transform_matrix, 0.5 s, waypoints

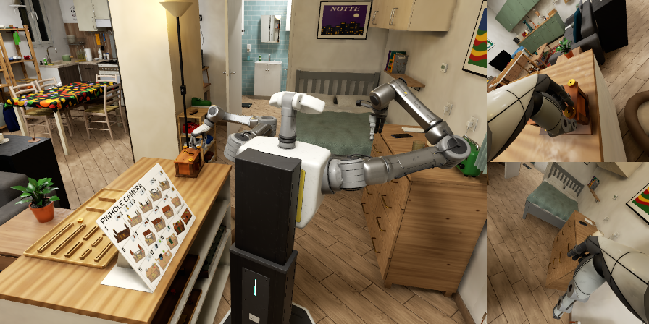R 546 -239 326, 0 0 -100, 100 0 0, 104, tips 9 -10 133, 25 112 135, 7 113 135, -11 113 131. L 420 693 119, 1 0 -100, 73 -69 1, 27, tips 15 -29 134, 26 -73 136, 7 -73 135, -11 -43 71. Base. Camera -930 -368 808, 79 44 -42, 49 -87 0
right matrix: 0.000 1.000 -0.002 0.546 1.000 0.000 0.001 -0.239 0.001 -0.002 -1.000 0.326; gripper: 0.104; thumb: 0.009 -0.010 0.133; index: 0.025 0.112 0.135; middle: 0.007 0.113 0.135; ring: -0.011 0.113 0.131
left matrix: 0.686 0.728 0.014 0.420 0.728 -0.686 0.001 0.693 0.010 0.010 -1.000 0.119; gripper: 0.027; thumb: 0.015 -0.029 0.134; index: 0.026 -0.073 0.136; middle: 0.007 -0.073 0.135; ring: -0.011 -0.043 0.071
base: 0.000 0.000 0.000

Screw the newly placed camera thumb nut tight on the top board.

right matrix: 0.000 1.000 -0.001 0.546 1.000 0.000 0.000 -0.237 0.000 -0.001 -1.000 0.327
left matrix: -0.021 1.000 0.006 0.420 1.000 0.021 0.004 0.696 0.004 0.006 -1.000 0.119; gripper: 0.028; index: 0.025 -0.073 0.136
